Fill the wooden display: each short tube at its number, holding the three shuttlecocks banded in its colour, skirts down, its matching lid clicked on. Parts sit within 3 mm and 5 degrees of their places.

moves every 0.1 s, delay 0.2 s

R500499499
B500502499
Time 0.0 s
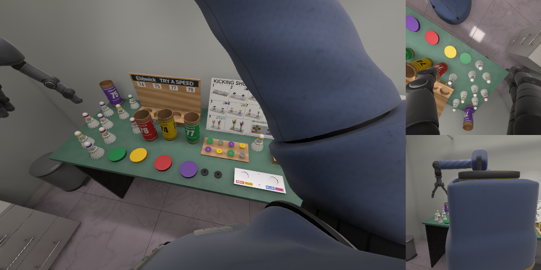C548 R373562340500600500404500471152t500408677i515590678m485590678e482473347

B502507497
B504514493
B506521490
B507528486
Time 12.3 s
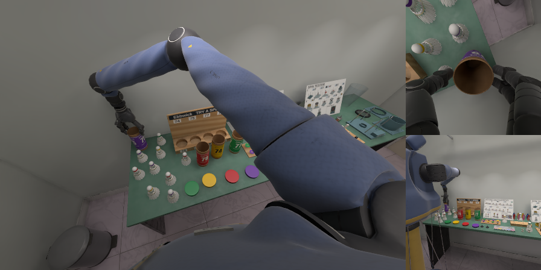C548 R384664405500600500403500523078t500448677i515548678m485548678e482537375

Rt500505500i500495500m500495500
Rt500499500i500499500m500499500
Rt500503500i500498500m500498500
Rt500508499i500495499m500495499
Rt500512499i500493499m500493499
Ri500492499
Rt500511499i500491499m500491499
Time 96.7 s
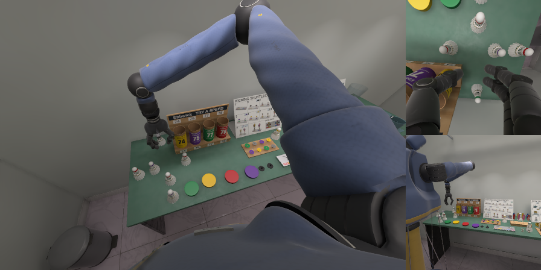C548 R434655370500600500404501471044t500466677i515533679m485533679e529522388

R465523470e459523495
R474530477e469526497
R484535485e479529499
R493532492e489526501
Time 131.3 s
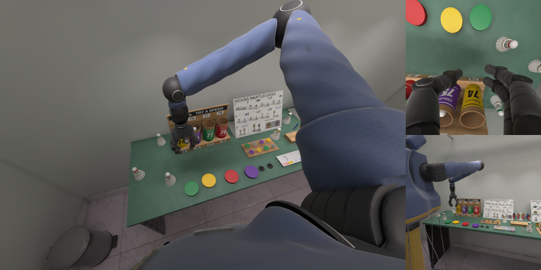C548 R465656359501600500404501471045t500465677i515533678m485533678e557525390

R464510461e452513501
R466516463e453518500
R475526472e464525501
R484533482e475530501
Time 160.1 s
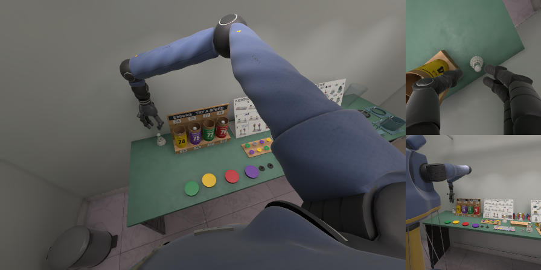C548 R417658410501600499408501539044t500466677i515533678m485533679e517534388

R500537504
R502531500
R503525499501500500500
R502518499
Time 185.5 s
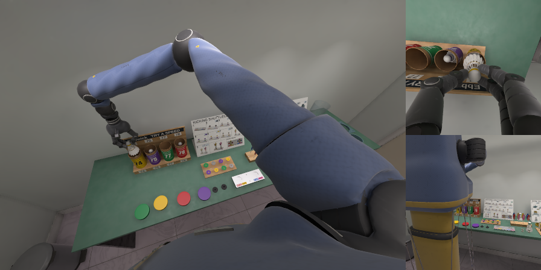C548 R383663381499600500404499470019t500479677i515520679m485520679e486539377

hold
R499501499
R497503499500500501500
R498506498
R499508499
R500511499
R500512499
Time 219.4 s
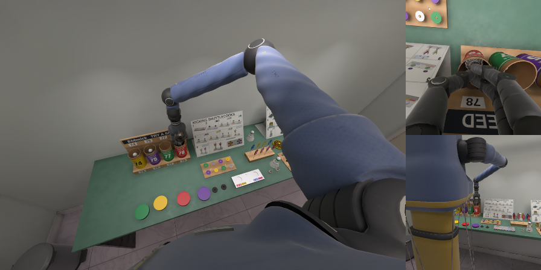C548 R455687403500600500404500470000t500493675i515504677m485504677e550549393

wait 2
R499498498
R500497498
R500495499
R499493499
R499490499
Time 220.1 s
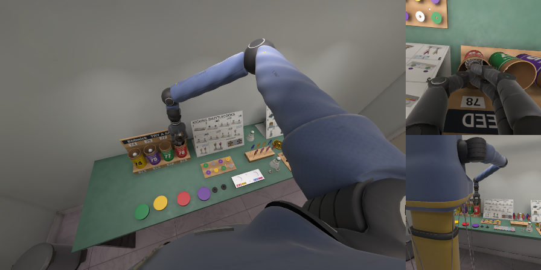C548 R455686402500600500404500470000t500493675i515504677m485504677e550548393

R499490498
R500490498t500499499i500503500m500503500
R500490498t500484501i500513500m500517501
R499490499t500478502i500520501m500524501
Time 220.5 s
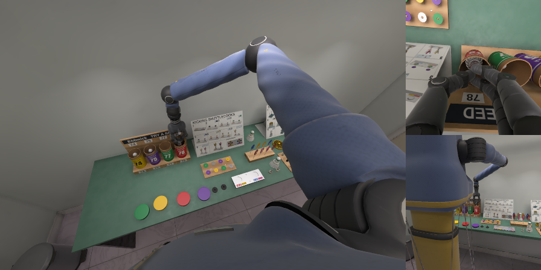C548 R455683402500600500404500470000t500492675i515505677m485505677e551547393

R498490499t500476502i500526502m500520501
Rm500517501
R499497498
hold
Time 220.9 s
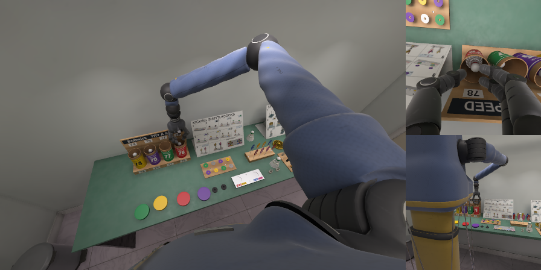C548 R455680403500600500404500470040t500467677i515530678m485529678e551545393

hold
hold
R508496499
R518494499
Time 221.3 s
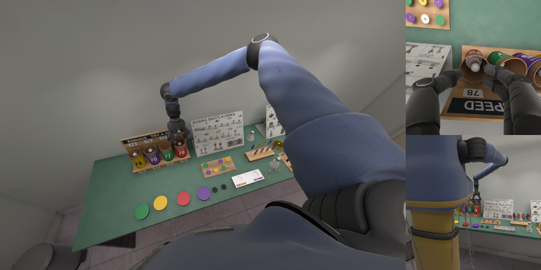C548 R455680402500600500404500470044t500466677i515533679m485533678e551545392

R527493500e527494499
R534493501e532493497
R542492504e540493496
R549493506e547495494
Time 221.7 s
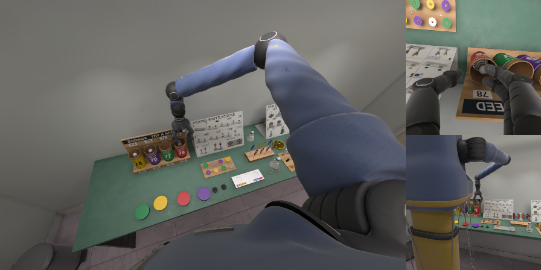C548 R465678403500600500404500470044t500466677i515533679m485533678e561542392

R552493511e549494492
R552500512e547500490
R552499515500497500500e544498489
R552497515500494500500e542496488
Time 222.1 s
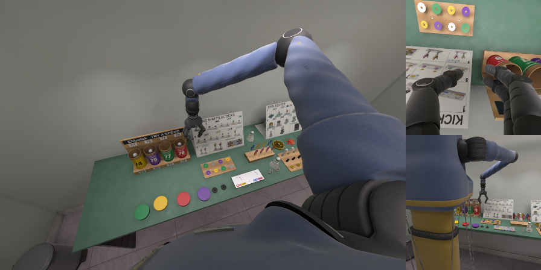C548 R489676408499600500405499470044t500466677i515533679m485533678e581539388

R552498515500491499500e541496487
R550500514500491499500e539499486
R550497516500491500500e538498485
R551496516500491500500e535496485
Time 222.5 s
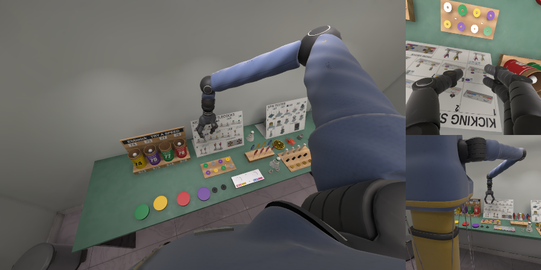C548 R508676413499600500408500460044t500466677i515533679m485533678e598537382

R551497514500490499500
R551498514501490499500e538508482
R551498514501491499500e540515480
R552499513500491499500e535511481
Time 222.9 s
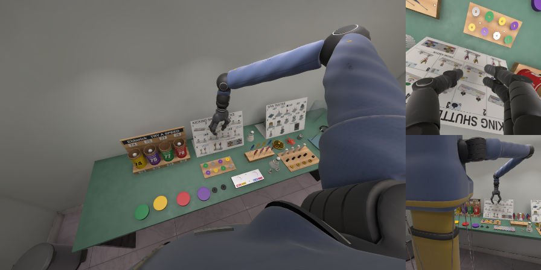C548 R532676421499600500416500446044t500466677i515533679m485533678e614537375

R552498514500491499500e530504482
R550497514501491500500e526500483
R552499514501490500500e528508481
R552499514500490499500e528514481
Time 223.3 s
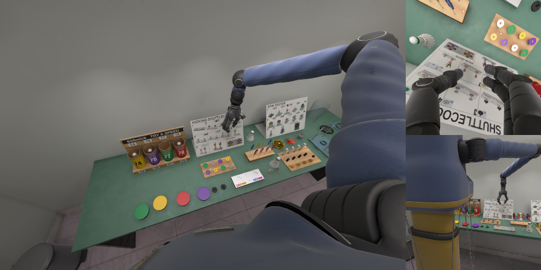C548 R551675426499600500423500437044t500466677i515533679m485533678e628539366

R553499514500491499500e524513483
R553498516500491499500e520505485
R552500517501491500500e514502488
R549503517501492500500e510503491
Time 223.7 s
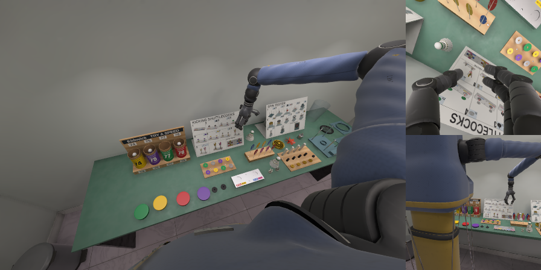C548 R574676433499600500433499426044t500466677i515533679m485533678e638543358

R547507519501495499500e508512494
R543514521e503521499
R532530520e493522508
R520541518
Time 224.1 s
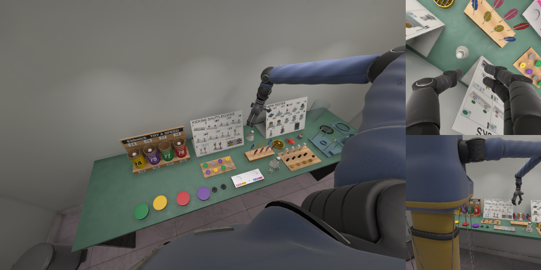C548 R594679441499600500439499421044t500466677i515533679m485533678e642546355

R509544513
R505545507
R502537503
R502529499501500500500
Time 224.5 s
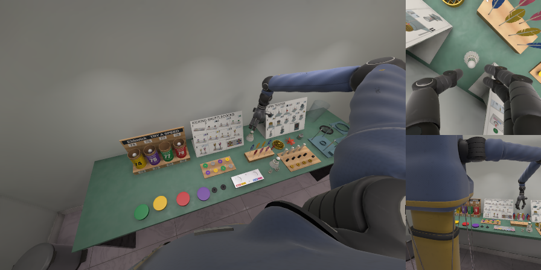C548 R601700447500600499439499421044t500466677i515533679m485533678e637556360

R500522497
R500518496
R499513498
R499510499
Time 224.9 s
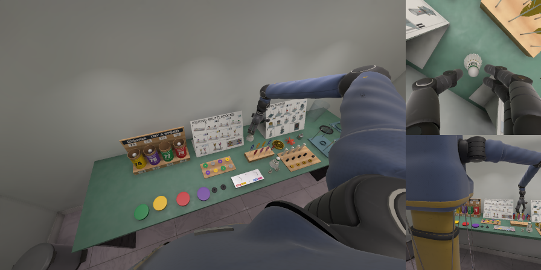C548 R601709447499600500439499421044t500466677i515533679m485533678e634561362

R499507500
R499506499
hold
hold
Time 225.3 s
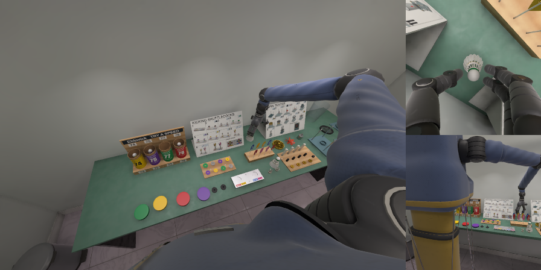C548 R601713447499600500439500421044t500466677i515533679m485533678e633564362

hold
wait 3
R500497499
hold
hold
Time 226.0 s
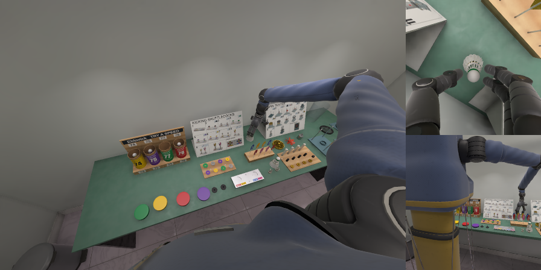C548 R601714447499600500439500421044t500466677i515533679m485533678e633564362

hold
R499498500t500505500i500494500m500494500
R498499501
R498499501t500505500i500494500
Rt500505500i500494500m500494500
Rt500505500i500494500m500494500
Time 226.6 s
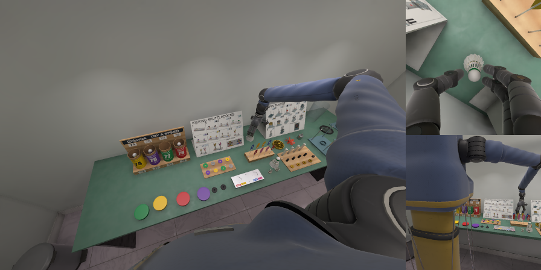C548 R601714448499600500439500421035t500471677i515528679m485528678e632564363

Rt500505500i500494500m500494500
Rt500505500i500494500m500494500
Rt500505500i500494500m500494500
Rt500505500i500494500m500494500
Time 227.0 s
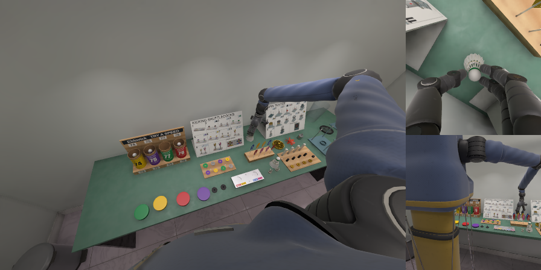C548 R601714448499600500439500421022t500476677i515521679m485521678e632564363

Rt500500499i500499499m500494500
Rt500503499i500496498m500498499
hold
Rt500505499
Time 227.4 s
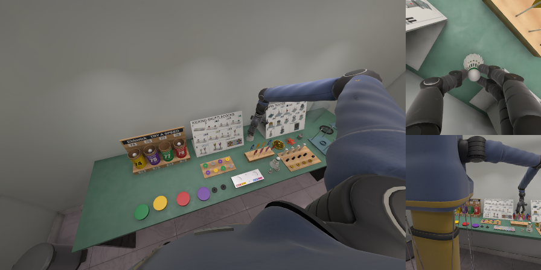C548 R601714448499600500439500421019t500477677i515519679m485517679e633564363

Rt500504499
R499496498e495499504
R499489498
R499479497
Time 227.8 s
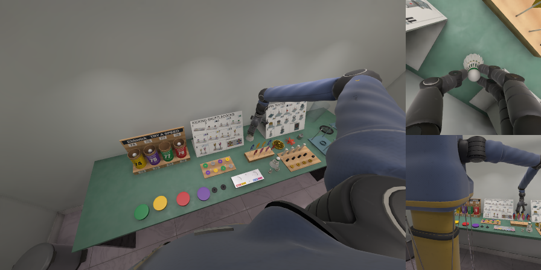C548 R601714448499600500439500421019t500477677i515519678m485518678e632563363

R500470497
R500463496
R501454493
R500447489
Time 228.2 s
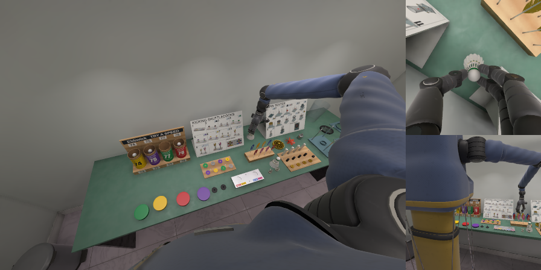C548 R601705447500600500439500421019t500477677i515519678m485518678e636558360

R500443486e516476486
R499443485e513477487
R496444485e511480488
R491448483
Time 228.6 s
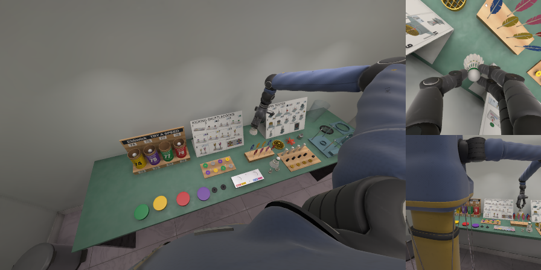C548 R601680443499600501439501421019t500477677i515519678m485518678e645547352

R479454483
R467463481499501499500
R454476480499505499500
R448489480499508500500e485495515
